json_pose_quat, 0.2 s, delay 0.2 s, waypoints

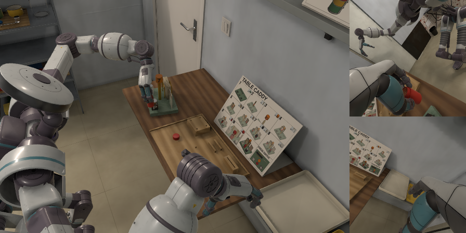R 675 -497 335, 0 0 -100, 100 0 0, 119, tips 21 -14 152, 30 130 154, 6 130 155. L 604 310 149, 18 -17 -97, 32 94 -10, 28, tips 21 -33 153, 34 -81 154, 9 -82 154. Camera 386 -908 1122, 21 71 -67, 96 -28 0
{"right": {"position": [0.675, -0.497, 0.335], "rotation": [0.000, -0.707, -0.707, -0.001], "gripper": 0.119, "thumb": [0.021, -0.014, 0.152], "index": [0.030, 0.130, 0.154], "middle": [0.006, 0.130, 0.155]}, "left": {"position": [0.604, 0.310, 0.149], "rotation": [0.105, 0.158, 0.979, -0.070], "gripper": 0.028, "thumb": [0.021, -0.033, 0.153], "index": [0.034, -0.081, 0.154], "middle": [0.009, -0.082, 0.154]}}

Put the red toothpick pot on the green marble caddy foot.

{"right": {"position": [0.676, -0.497, 0.335], "rotation": [0.000, -0.707, -0.707, 0.000], "thumb": [0.021, -0.013, 0.152]}, "left": {"position": [0.616, 0.395, 0.169], "rotation": [0.087, 0.263, 0.958, -0.076], "gripper": 0.014, "thumb": [0.023, -0.047, 0.150], "index": [0.033, -0.075, 0.153], "middle": [0.008, -0.076, 0.152]}}
